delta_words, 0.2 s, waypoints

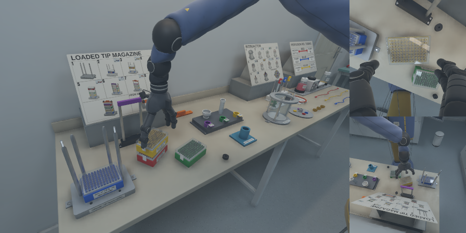R -46 401 559, -1 100 1, 56 0 83, 146, tips 0 -85 177, 15 84 178, -15 83 178. Base. Camera 542, 2 50 86, 100 -4 0

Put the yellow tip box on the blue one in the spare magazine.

R right 2 down 14 tipaway 0 close 3t500502500i500497500m500498500 B500500500
